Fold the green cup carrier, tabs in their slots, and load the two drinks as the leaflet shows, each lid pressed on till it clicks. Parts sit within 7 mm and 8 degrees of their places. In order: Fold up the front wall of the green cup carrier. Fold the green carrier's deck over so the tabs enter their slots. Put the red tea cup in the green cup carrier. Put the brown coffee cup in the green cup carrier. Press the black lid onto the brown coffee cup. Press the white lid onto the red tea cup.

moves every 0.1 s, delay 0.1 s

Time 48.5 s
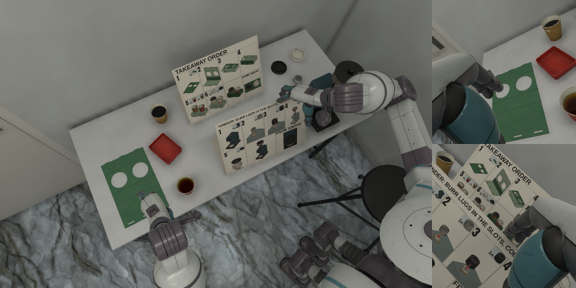C569 R581737381499600501432499574119t521487652i530630654m506630655e688742403 L459745285500600500568501427119t521513652i530370654m506370654e499772190

hold
R500497500e502495500 L500497500
R500491500e505484500 L500490500e500488496
R501481499e508473499 L500481500e499477493
R501474499e507467499 L501474499e499471493
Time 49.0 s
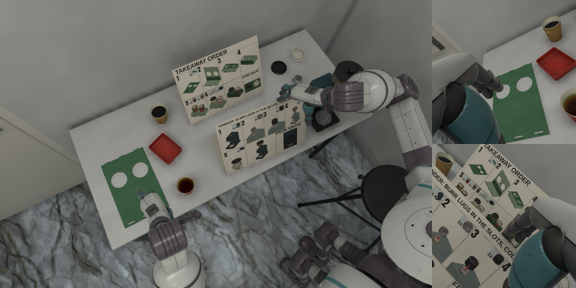C569 R581734381500600501432499574119t521487652i530630654m506630655e688739403 L459742285500600500568501427119t521513652i530370654m506370654e499770190

R501469499e505465499 L501469499e499469496
R500470500e504467498 L500470499501500500500e499470496
R500475501500500501500e505471498 L499475500e500473496
R500480501e505475498 L500480501e501477496
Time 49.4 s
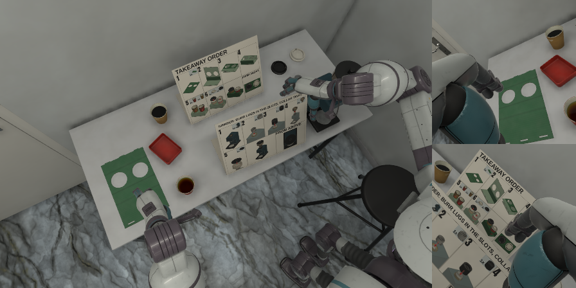C569 R581721381499600501432499574119t521487652i530630654m506630655e691723402 L459729284499600501568501427119t521513652i530370654m506370654e498755187

R500480500e504476498 L500481501e501478498
R500481500e503477498 L500481500e502478497
R500482500500500500500e504476497 L500482500e502478496
R500486500e505478497 L500486500e503479494
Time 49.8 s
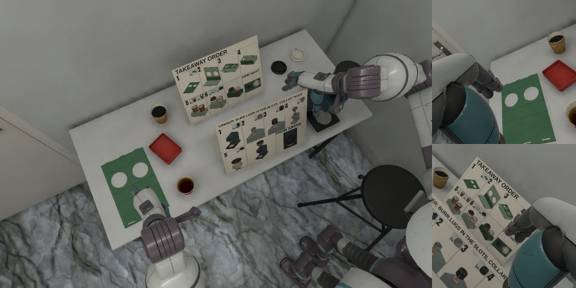C569 R581713381499600501432499574119t521487652i530630654m506630655e692713401 L459721285500600501568501427119t521513652i530370654m506370654e499746186

R499493500e505484497 L500494500499500500500e504485494
R500500501 Le502492496
R500502501
hold
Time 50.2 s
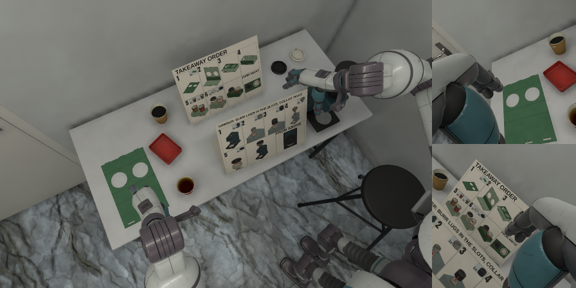C569 R581712381499600501432499574119t521487652i530630654m506630655e694710401 L459720285500600500568500427119t521513652i530370654m506370654e500742184

R499498500500500500500 L499498500
hold
hold
B500502500
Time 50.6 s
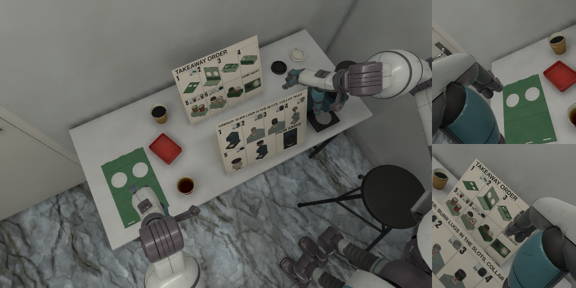C569 R581712381499600501432499574119t521487652i530630654m506630655e694710401 L459720285500600500568500427119t521513652i530370654m506370654e500742185

B501504499
B502508498
B503511497
B504514497
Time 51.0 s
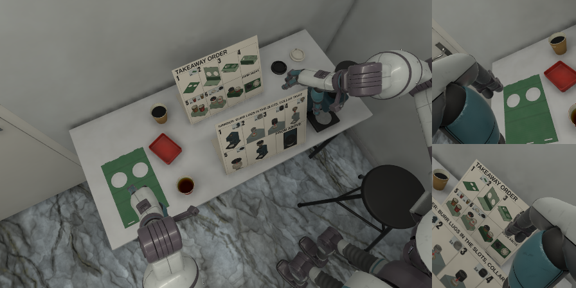C569 R579712380499600501433499574119t521487652i530630654m506630655e692710399 L457720284499600500568501427119t521513652i530370654m506370654e497742184

B504516497
B505518496
B506521495
B507524495
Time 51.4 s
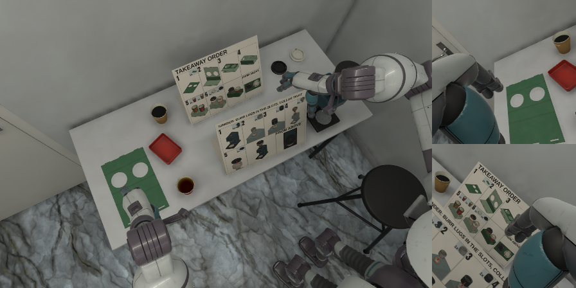C569 R574712377499600501434499575119t521487652i530630654m506630655e687710395 L451720283499600500567501426119t521513652i530370654m506370654e490742182

B507527495
B507529494
B508531493
B509533493
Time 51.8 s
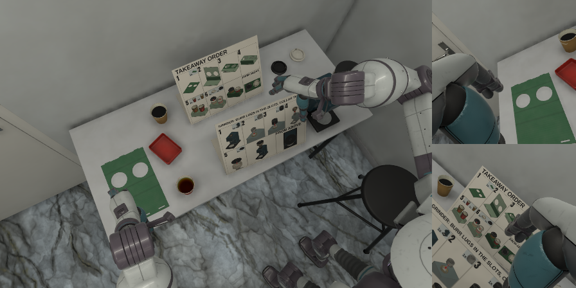C569 R566712373499600501435499576119t521487652i530630654m506630655e680710389 L441720281500600500566500425119t521513652i530370654m506370654e479742179

B510534492
B510536492
B510538492
B510539492
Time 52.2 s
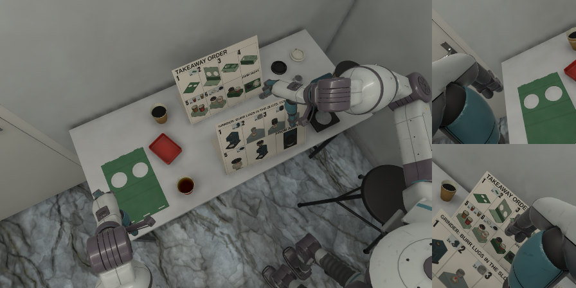C569 R557712369499600501436499577119t521487652i530630654m506630655e672710384 L430720279499600500564500423119t521513652i530370654m506370654e468742178

L500500499 B511540491
B511541491
B511542491
B511543491
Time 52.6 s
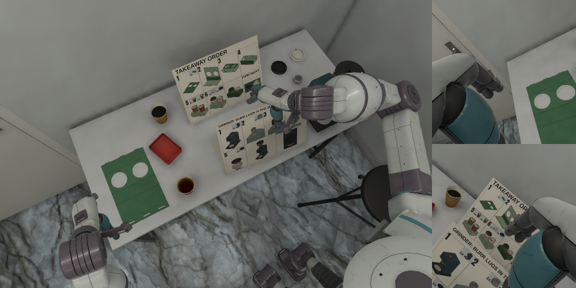C569 R544712363499600501438499579119t521487652i530630654m506630655e658710374 L415720277500600500562500422119t521513652i530370654m506370654e448742174

B512543491
B512543491
R500500500 B512543491
B512542490
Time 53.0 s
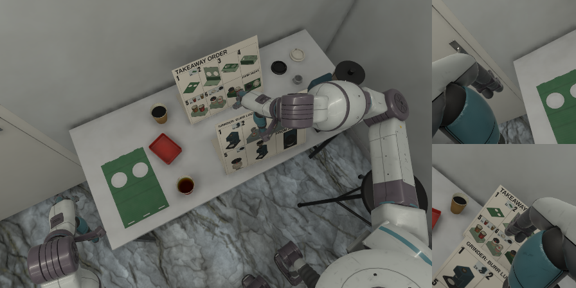C569 R531712357499600501440499580119t521487652i530630654m506630655e646710365 L400720275500600500560500420119t521513652i530370654m506370654e430742171

B511542490
B511541491
B511541492
B511539492
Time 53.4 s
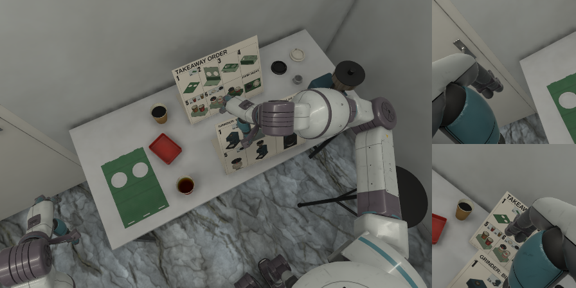C569 R521712353499600501442499582119t521487652i530630654m506630655e637710359 L387720274500600500558500419119t521513652i530370654m506370654e417742169

B510538492
B510536492
B509535492
B509533492
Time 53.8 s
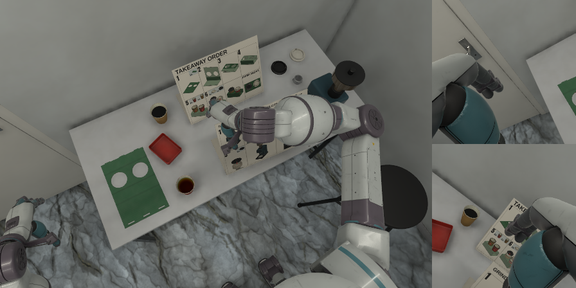C569 R508712349499600501444499583119t521487652i530630654m506630655e623710351 L373720272500600500556500417119t521513652i530370654m506370654e398742167

B508531493
B508529494
B507527495
B506524495
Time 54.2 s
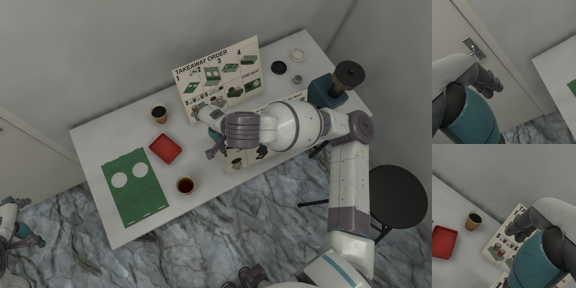C569 R499712346499600501446499584119t521487652i530630654m506630655e614710346 L363720272500600500555500416119t521513652i530370654m506370654e386742166

B506521495
B505519496
B504516496
B503514497
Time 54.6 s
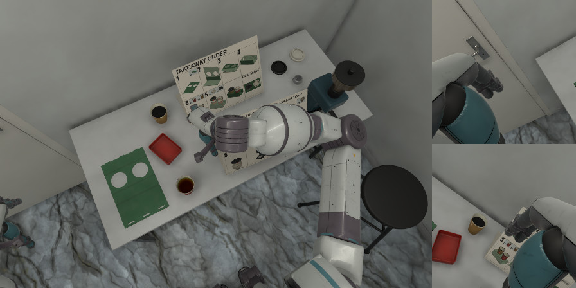C569 R493712344499600501447499585119t521487652i530630654m506630655e608710343 L356720271500600500554500416119t521513652i530370654m506370654e378742166

B503511498
B503508499
B502504499
hold
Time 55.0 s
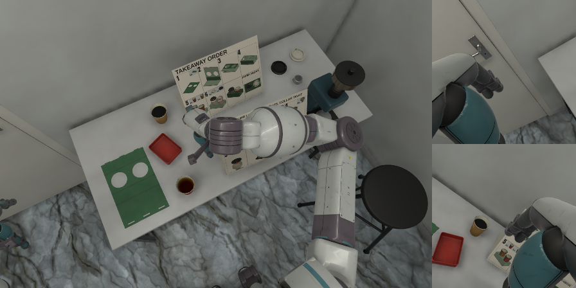C569 R490712343499600501447499585119t521487652i530630654m506630655e606710341 L353720271500600500553500415119t521513652i530370654m506370654e374742165

hold
hold
hold
hold
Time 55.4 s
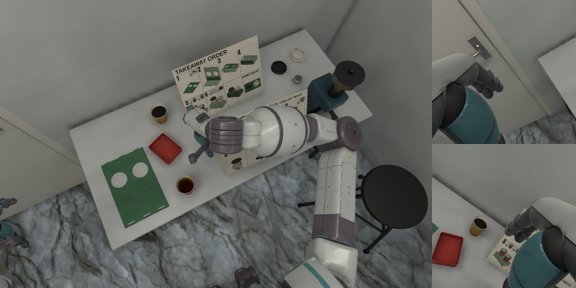C569 R491712343499600501447499585119t521487652i530630654m506630655e606710341 L353720272500600500553501415119t521513652i530370654m506370654e374742166

hold
hold
hold
hold
hold
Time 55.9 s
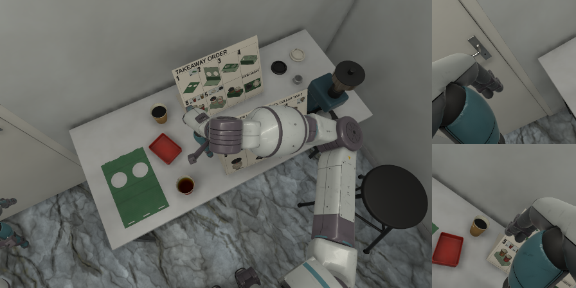C569 R491712343499600501447499585119t521487652i530630654m506630655e606710341 L353720272500600500553500415119t521513652i530370654m506370654e374742165

R498500498499500501500
R496501495498500502500
R493501492496500503500e499498500
R491501489494500504500e500496500
R489500486492499505500e500495500
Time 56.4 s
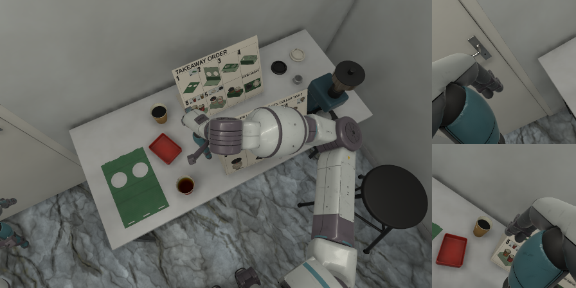C569 R489712341497600498447500585119t521487652i530630654m506630655e605710341 L353720272500600500553500415119t521513652i530370654m506370654e374742165

R487501481490499506500e499499501
R485500478488500507500e498498501
R483499474486501508500e498498501
R481497471483501509500e498496500
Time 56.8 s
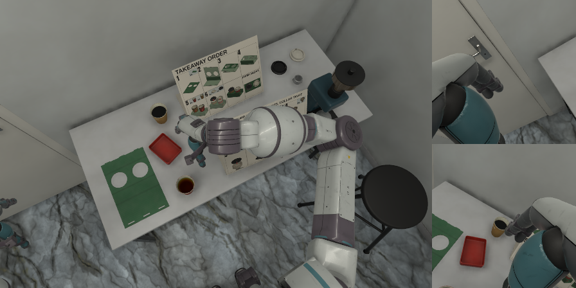C569 R483712332488598483447509584119t521487652i530630654m506630655e604708342 L353720272500600500553500415119t521513652i530370654m506370654e374742166

R481496466481501509500e498498501
R480493463478502510500e498498501
R480491460475503509500e498497501
R481486458473504509500e498494500
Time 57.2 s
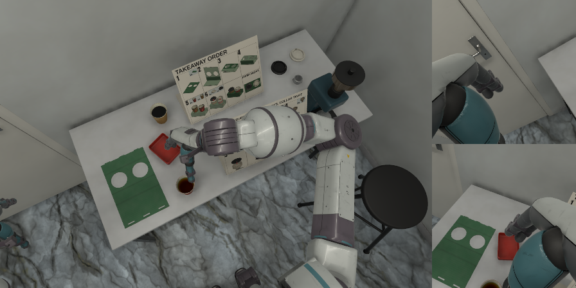C569 R475710317476587458446524581119t521487652i530630654m506630655e603707342 L353720271500600500553500415119t521513652i530370654m506370654e374742166

R482482456470505508500e498493500
R483479455467506506500e497496501
R484474455465507505500e497496501
R485470457462508503500e498496501
